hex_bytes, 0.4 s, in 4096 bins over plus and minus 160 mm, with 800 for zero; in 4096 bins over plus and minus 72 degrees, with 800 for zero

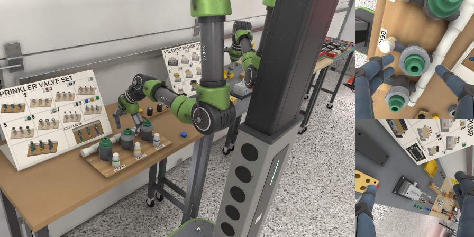R 333 533 1570, -8 71 70, -8 -71 70, 126, tips 0 -75 146, 12 74 147, -12 74 147. L -136 686 1052, 0 100 1, -91 -1 42, 69, tips 0 44 145, 12 -42 147, -12 -42 147. Camera 792, 5 50 86, 99 -11 0

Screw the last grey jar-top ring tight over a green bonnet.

7FB7FF7FE8008008000008008008008008008008008008005D4981728808808827738800800800800800800800800800
